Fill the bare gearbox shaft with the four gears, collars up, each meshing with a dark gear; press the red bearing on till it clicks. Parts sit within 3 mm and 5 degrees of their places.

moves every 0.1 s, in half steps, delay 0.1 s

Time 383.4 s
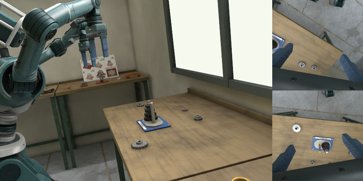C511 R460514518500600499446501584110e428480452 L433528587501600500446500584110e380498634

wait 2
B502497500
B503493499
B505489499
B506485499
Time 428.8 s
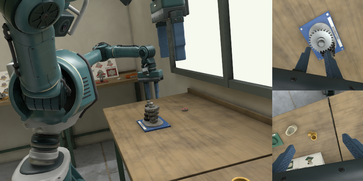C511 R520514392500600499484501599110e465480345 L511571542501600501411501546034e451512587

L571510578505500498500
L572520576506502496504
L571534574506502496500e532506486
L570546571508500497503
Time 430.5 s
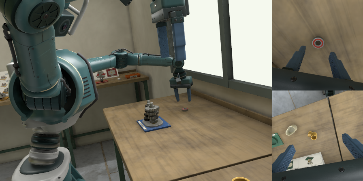C511 R520514392500600499484501599110e465480345 L552592582507599512412501547055e474523574

L500540500e506512496
L501548498
L501544498
L500534500
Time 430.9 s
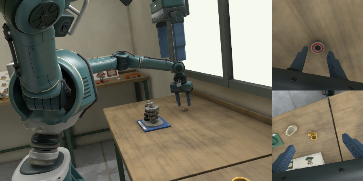C511 R520514392500600499484501599110e465480345 L552600582507599512412500547045e475526573

L499518502
L500506500
hold
L500500500500500500460
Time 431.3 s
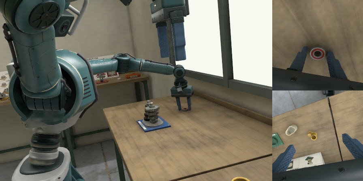C511 R520514392500600499484501599110e465480345 L552604582507599512412501547045e476528572

L500500500500500500460
L500500500500500500460
L500500500500500500465
hold
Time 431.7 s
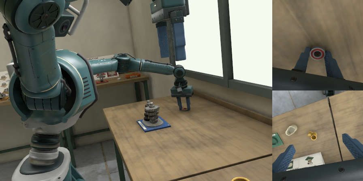C511 R520514392500600499484501599110e465480345 L552604582507599512412501547034e476528572

hold
L498482499
L495462496
L483438484500502500500
L467424466e459448530
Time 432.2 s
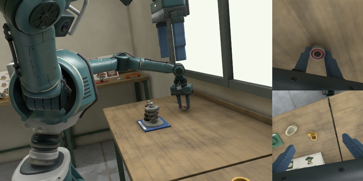C511 R520514392500600499484501599110e465480345 L551601582507599512412501547034e475527574

L453420452500502500500
L444426443
L438428441499502502500
L437432438499502502500
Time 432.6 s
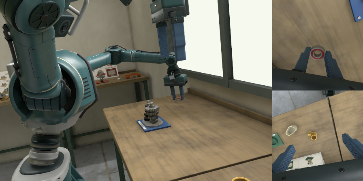C511 R520514392500600499484501599110e465480345 L542584573508599513412501548034e465517580

L436440436499502502500
L432448430499502502500
L427468425499502502500e468484513
L424488424e474490511
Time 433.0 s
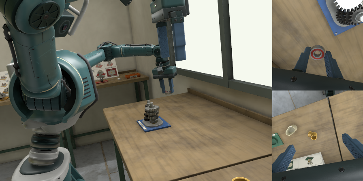C511 R520514392500600499484501599110e465480345 L528571559508599512413501550034e456512585

L423504426499502502500e479496508
L426512429e483500508
L443512445499502502500e495500502
L462510462
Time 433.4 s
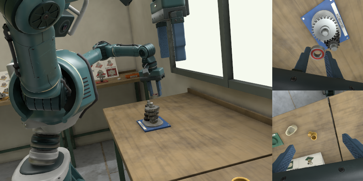C511 R520514392500600499484501599110e465480345 L512571544508599512414501551034e451510587

L483506480
hold
hold
hold
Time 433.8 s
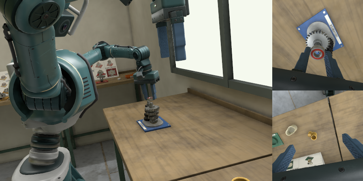C511 R520514392500600499484501599110e465480345 L507572538507599512414500551034e452510587

L499510497
L500518496
L499520497
L498518499
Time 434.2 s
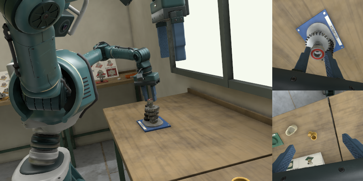C511 R520514392500600499484501599110e465480345 L507574538507599512414500552034e452511587

L500520500
L500520500
L500518500
L500514500
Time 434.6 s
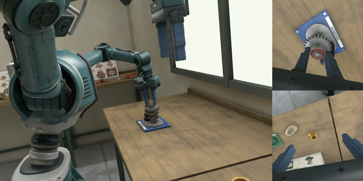C511 R520514392500600499484501599110e465480345 L507578538508599512414500552034e453513587

L500514500
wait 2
L500512500
L500508500498500499514
L500506500498500499512
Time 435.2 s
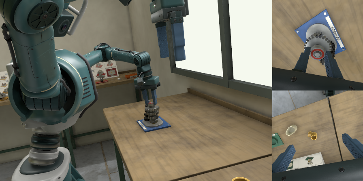C511 R520514392500600499484501599110e465480345 L507578538508599513414500551034e453513587

L500502500
L500494500
L501490498
L501484498
